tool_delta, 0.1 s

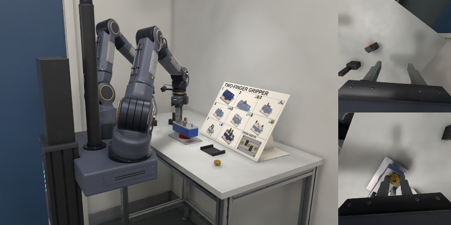R 51 384 1412, 0 100 0, 35 0 94, 25. L -141 374 1651, 0 100 0, -84 0 54, 66. Base. Camera 1326, 0 24 97, 100 0 0

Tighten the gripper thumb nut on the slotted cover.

R500498500500500559475 L500500500 B500500500
